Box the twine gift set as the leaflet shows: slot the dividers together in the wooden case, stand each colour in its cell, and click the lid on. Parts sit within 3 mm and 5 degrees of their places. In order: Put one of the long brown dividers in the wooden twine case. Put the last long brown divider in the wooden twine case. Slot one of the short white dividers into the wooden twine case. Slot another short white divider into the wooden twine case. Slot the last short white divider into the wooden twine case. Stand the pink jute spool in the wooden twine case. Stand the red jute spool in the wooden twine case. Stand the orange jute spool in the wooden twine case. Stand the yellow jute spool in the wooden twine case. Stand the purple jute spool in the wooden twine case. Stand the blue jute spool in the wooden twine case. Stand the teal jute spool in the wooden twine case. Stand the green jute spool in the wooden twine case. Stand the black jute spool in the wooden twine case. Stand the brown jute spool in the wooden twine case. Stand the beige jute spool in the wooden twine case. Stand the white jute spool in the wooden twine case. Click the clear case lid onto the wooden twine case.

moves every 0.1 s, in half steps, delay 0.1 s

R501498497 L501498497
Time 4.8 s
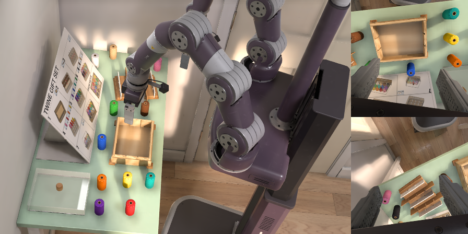C551 R555819581501600499469500405094e574696568 L508821514501600499468500405094e538706489

B503496506
L502498499 B509486520
R501500502 B518473538
B527462553
B532456562
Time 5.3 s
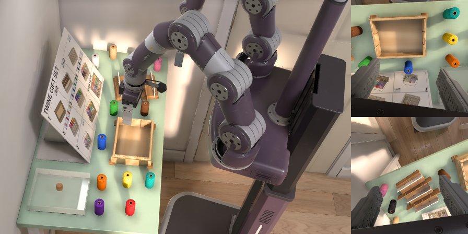C551 R544819585500600500478500402094e563697576 L504821514500600500478500403094e535706493

B532456563
B529460557
B522470544
B513482527
hold
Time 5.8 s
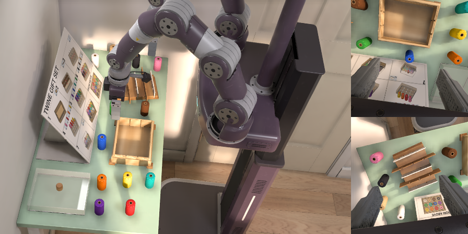C551 R520820595501600499495499400094e542696586 L493822517501600499495499400094e529706500

hold
hold
hold
hold
hold
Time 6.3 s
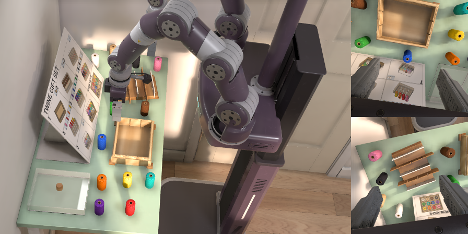C551 R521819594501600500495500400094e542696587 L494821516501600500495500400094e529706501

hold
hold
hold
hold
R504498497500486500460 L512498479500500500460
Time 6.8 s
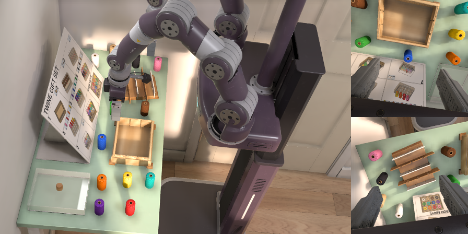C551 R521819594501600500495500400094e542696587 L494821517501600500495500400094e529706501

R507498496500470500460 L526498456500500500460
R511498494500464500460 L541496430500500500460
R511498494500464502485 L552496412
R511498494500464502500 L556496403
R509498494502464500500 L558496403
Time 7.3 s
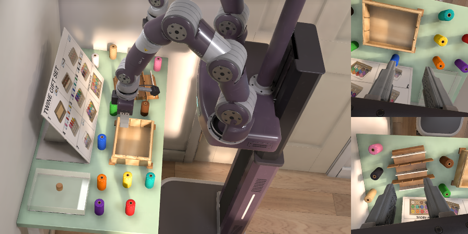C551 R523819593500600499525499403046e543696587 L504821499500600500495500400045e533701491

R509498496502464500500 L558496403498500500500
R509498496500464500500 L555496401
R511498496500464500500 L557496401
R511498496500464500500 L558496403
R511498496500464502500 L560496402
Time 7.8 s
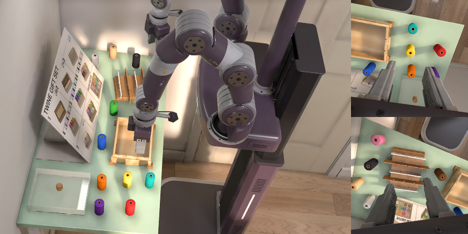C551 R525819592501600500555499417046e544695586 L518820474500600501495501400045e540696475

R511498496500466502500 L557496401
R511500496500466500500 L557496407
R509500496500464500500 L550496416
R509498496500464500500 L536496438
R509498496502466500500 L524498458
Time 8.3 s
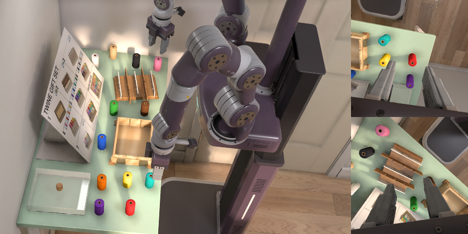C551 R527819591500600499577500436046e544695586 L529819454500600501495501400045e546695463

R506500499502478500500 L514498481
L507498493
hold
hold
R502498500
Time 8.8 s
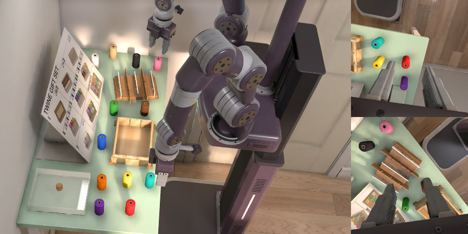C551 R527819591500600500584500446046e545695585 L531819450500600500495500400045e548694460

hold
R504496499
hold
hold
L502498502
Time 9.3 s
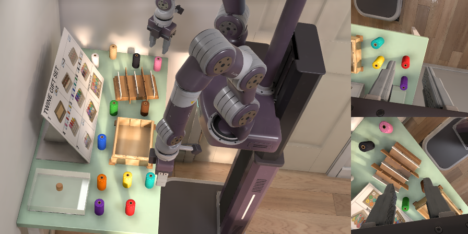C551 R528819590500600500584500446046e545695585 L532819450500600500495500400045e548694460

hold
L502498500
R502502500 L502502500
R502512500e500512502 L502512500e500512500
R502526500e502528502 L502526500e502528500
R502540502e500540502 L502540500e500540498
R502550502e491548506 L502550500e491548496
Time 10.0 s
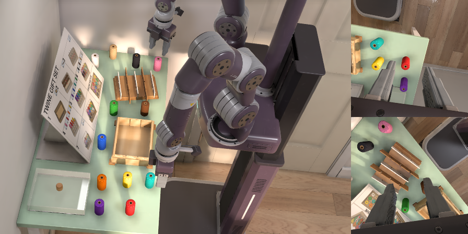C551 R528822590500600500584500446046e545698585 L532822450500600500495500400045e548697460

R502550500e493548504 L502548502e493548495
R502546500e496546503 L500546500e498544498
R500542500e500542502 L500542500e500544500
R502540500e502542502 L502540500e502542500
R502538500e504540501 L502538502e502540502
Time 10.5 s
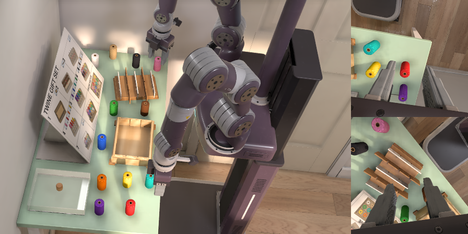C551 R528836590500600500584500446046e543712586 L531836450500600500495500400045e547712459

R502540502e502542502 L502540502e500542500
R502542502e500542502 L502542500e500542500
R502540500e500542502 L502540500e502542500
R502538500e502540500 L502538500e502540502
R502532500e508536498 L502532500e507536505
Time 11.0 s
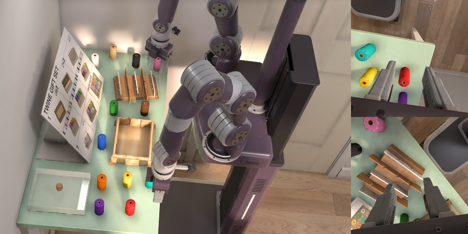C551 R528845590500600500584500446046e544721586 L532845450500600500495500400045e547720459

R502520500e512524498 L502520500e511524506
hold
hold
L500500502
hold
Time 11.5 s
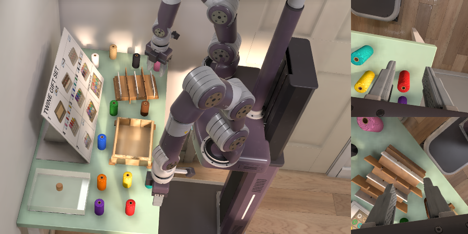C551 R528850590500600500584500446046e545726585 L532850450500600500495500400045e549725460

hold
R491510504498488500472
R481520506498476500500
R477526507500468500500
R477526507500466502500
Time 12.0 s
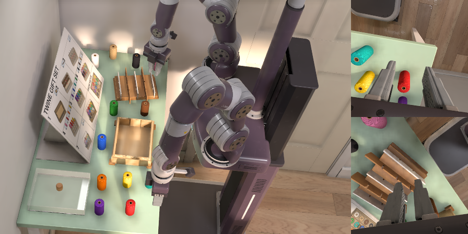C551 R525853591500600499590499456018e541729587 L532850450500600500495500400045e548725460

R479524506500464502500
R483522506500464502500
R487522505500466500500
R489522504500466500500
R491522504500466502500
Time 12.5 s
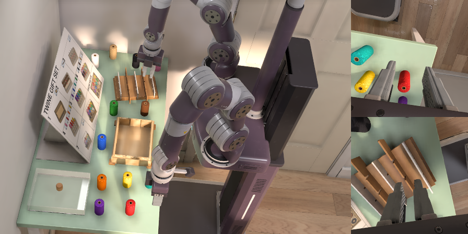C551 R520859592500600499599499486018e534735589 L532850450500600500495500400045e548726460

R493520504500466502500
R496520501502466500500
R498516500502470500500
R500510500500482502500
hold
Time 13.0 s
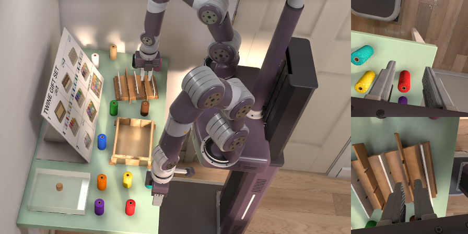C551 R518864593501600500599499513018e531739589 L531850450500600500495500400045e548726460

hold
R502498500500500500500
R502498500
hold
R502502500
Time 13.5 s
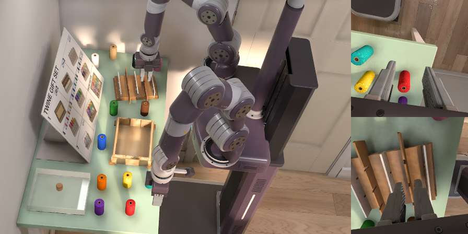C551 R518865593500600500599500516018e531739589 L531850450500600500495500400045e548726460

R502514500
R502528500
R502534500
R502532500e493532504 Le498500500
R502518500
